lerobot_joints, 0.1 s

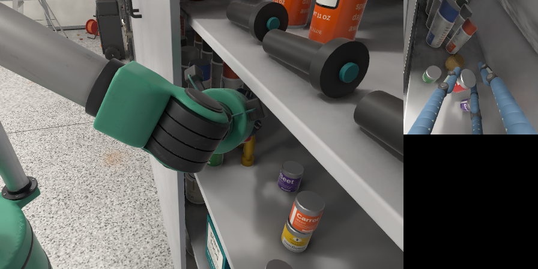R joints -21 -31 71 77 74 65 -20, 516 463 175, -6 91 -41, -2 41 91, 53. Torso joints 3. Camera 680 -43 491, -38 72 -58, 88 48 2
{"j1.pos": -21.0, "j2.pos": -31.4, "j3.pos": 71.2, "j4.pos": 77.3, "j5.pos": 74.3, "j6.pos": 64.8, "j7.pos": -19.6, "grip.pos": 42, "t1.pos": 2.5}

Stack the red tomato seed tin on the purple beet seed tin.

{"j1.pos": -21.4, "j2.pos": -30.5, "j3.pos": 72.8, "j4.pos": 75.0, "j5.pos": 77.4, "j6.pos": 56.3, "j7.pos": -17.5, "grip.pos": 12, "t1.pos": 2.5}
